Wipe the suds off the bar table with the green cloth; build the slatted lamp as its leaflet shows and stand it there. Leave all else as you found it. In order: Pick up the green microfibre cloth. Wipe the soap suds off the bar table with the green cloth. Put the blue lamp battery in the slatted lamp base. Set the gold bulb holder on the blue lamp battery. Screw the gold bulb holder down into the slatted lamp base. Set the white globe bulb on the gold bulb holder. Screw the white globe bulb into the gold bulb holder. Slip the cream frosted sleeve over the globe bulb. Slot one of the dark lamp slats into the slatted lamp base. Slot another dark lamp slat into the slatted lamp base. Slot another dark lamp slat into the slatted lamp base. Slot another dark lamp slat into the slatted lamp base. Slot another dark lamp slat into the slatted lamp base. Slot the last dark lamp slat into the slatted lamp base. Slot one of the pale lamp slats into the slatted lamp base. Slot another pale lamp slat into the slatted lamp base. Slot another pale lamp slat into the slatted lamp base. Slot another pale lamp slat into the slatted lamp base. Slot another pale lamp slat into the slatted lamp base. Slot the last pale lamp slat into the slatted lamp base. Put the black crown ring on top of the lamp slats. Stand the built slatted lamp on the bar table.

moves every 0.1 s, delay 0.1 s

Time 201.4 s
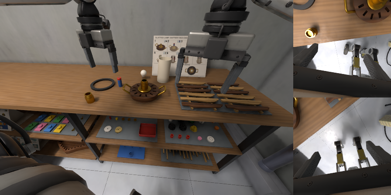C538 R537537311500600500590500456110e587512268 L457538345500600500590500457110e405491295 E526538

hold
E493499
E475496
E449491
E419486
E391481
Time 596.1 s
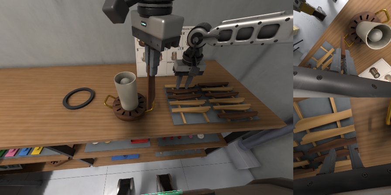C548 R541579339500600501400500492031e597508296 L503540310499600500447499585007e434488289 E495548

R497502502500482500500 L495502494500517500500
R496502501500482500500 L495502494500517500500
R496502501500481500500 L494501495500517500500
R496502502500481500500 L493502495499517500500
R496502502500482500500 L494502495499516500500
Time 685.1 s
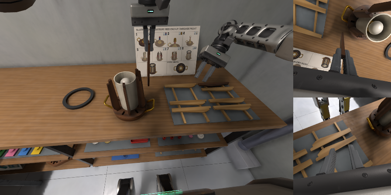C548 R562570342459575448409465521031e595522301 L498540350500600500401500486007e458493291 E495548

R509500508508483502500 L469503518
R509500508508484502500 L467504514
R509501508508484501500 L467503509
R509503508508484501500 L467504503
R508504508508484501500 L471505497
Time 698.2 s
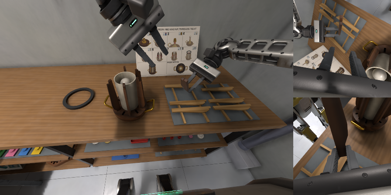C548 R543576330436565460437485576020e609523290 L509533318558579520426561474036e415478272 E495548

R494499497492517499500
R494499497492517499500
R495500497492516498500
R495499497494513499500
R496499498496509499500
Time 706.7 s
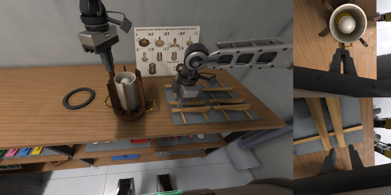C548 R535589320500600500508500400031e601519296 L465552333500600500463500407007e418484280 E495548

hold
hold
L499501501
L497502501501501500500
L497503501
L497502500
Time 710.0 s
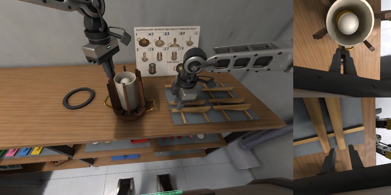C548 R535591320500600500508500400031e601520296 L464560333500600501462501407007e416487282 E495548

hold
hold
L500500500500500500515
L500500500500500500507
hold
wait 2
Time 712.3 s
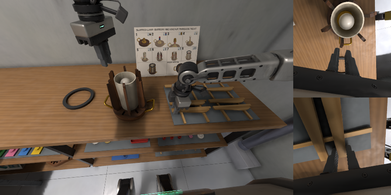C548 R535602321500600500508500400020e599526298 L463546333500600501462501407014e416483278 E495548

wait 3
R500489500 L501494500502503499522
R500480500500501500500 L503487500504507497500
R501477500498505500500 L509484497507510496500
R502479501495510499500 L516486495508513495500
R503484502493514498500 L522490492509514495500
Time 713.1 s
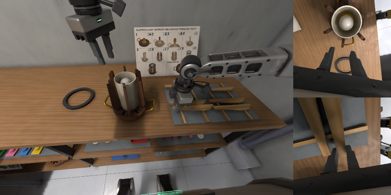C548 R535594321500600498503498400020e600522297 L466541332505600508452509413036e414481275 E495548

R504490502492516498500 L526493490509514494500
R504492501492516498500e497495502 L528494488509514493500
R503492501492517498500 L528494488508514493500
R503492501492517498500 L527494488508514492500
R503493502492517498500 L527494489507514492500
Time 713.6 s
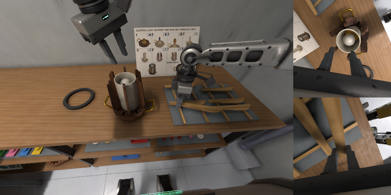C548 R537589321500598483472483405020e599521298 L481538326520596521433529432036e411481273 E495548

R503492502492517498500 L528493488507513492500
R503492501492516498500 L529493487507514491500
R503491501492516499500 L529493487506514490500
R503491502492517499500 L528494487505514490500
R503492503492517498500 L529496489505514490500
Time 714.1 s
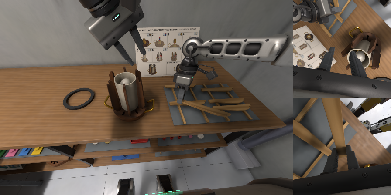C548 R538585322496595470447472420020e598521298 L495534321539588525425547453036e409482273 E495548

R503492502491517498500 L529498492505513491500e503508508
R502492502491517498500e500497499 L524501496503511492500
R502492502492517498500 L518502499502508494500
R501493501492517498500 L509501500501504496500
R502495501492517498500 L503501500
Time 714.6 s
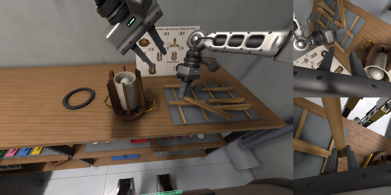C548 R539580323486589457422464450020e598519298 L509533317558579521426562474036e410487278 E495548

R501497501492517499500
R500498501492517499500
R500498501492516498500
R500499501492516498500
R499499501492517499500
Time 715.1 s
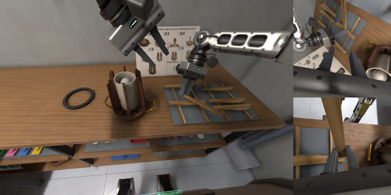C548 R540578324475583450410461480020e599521297 L509533317559578521426562474036e410487278 E495548

R499498501492517499500
R500498501491517498500
R499499501491517498500
R499499501492517498500
R500499502492517498500
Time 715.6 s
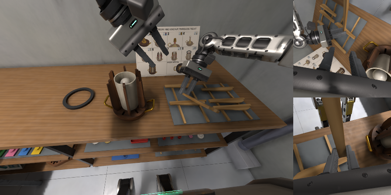C548 R539577324460575448409464519020e603523295 L509533317559578521426562474036e410487278 E495548

R500499501492517499500e506499495
R500499502492517499500
R499498502492517499500
R499498502492517498500
R500499502492517498500
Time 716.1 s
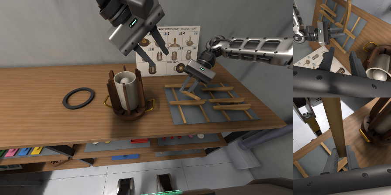C548 R539576325447569452418471549020e606523292 L509533317559578521426562474036e410487278 E495548

R500499502492516499500
R500499502492516499500
R500499503492517498500
R500499503492517498500
R500499503492517499500
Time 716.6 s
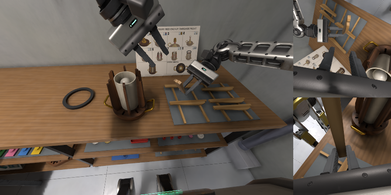C548 R539576327434565462440485578020e611523287 L509533317559578521426562474036e410487278 E495548

R500499503491517499500
R500499503492516499500
R500499503494513499500
R500499502495509499500
R500500501497505499500
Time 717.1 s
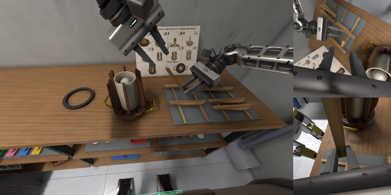C548 R539575328426562472463497593020e614524283 L509533317559578521426562474036e410487278 E495548

hold
hold
hold
L502503502500500501500
L505507504
L509511505
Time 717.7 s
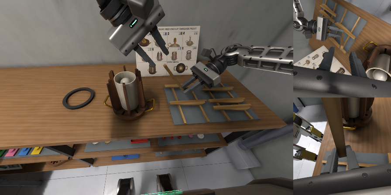C548 R539575328426562474467500594020e615524283 L510534318558579521425561474036e412487279 E495548

L510514506499500501500
L511515506
L511515505
L509512504
L507508502
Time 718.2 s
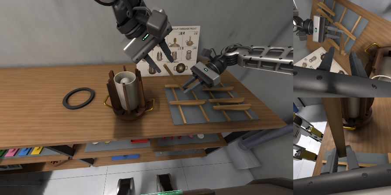C548 R539575328426562474467500594020e615524283 L515542321557580520425560474036e417489284 E495548

L503504501
hold
L500500500
hold
L500500500500500500464
hold
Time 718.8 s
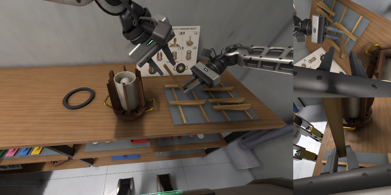C548 R539575328426562474467500594020e615524283 L516543321557580520425560474034e418489284 E495548

L500500500
hold
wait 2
R500499500500500500514
R500499500500500500511
hold
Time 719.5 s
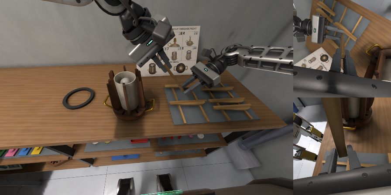C548 R539575328426561474467500594034e615524283 L516543321557580520425561474007e418489284 E495548

hold
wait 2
R506496502
R513491504 L500500500500501501500
R518486506 L499499500499502507500
R518485506501499500500 L497497500497504513500
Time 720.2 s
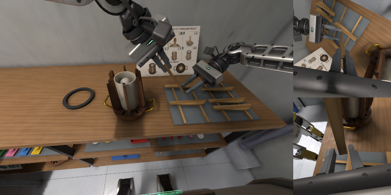C548 R542572330426562474467500594031e616523281 L516543321556581519423559474007e420489285 E495548

R510491503504493501500e497494503 L497495500497505516500
R501497499506487501500 L497495500496505517500e527489502
R496500498507484501500 L497495500496505517500
R496501498508484501500 L496495500496505517500
R497501498508484502500 L496495500497505517500
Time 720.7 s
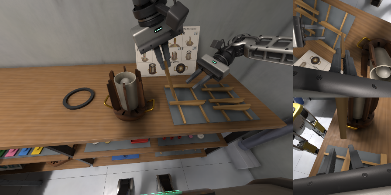C548 R545570330430563466450491586031e612521285 L514541321530595509407531479007e434485286 E495548

R496500499508483502500 L496493500497505517500
R496500498508483501500 L496493499496505516500
R496500498508484501500 L495494500496506515500
R497500498508484502500 L496497498498511510500
R497501499508484502500 L497500495500516504500
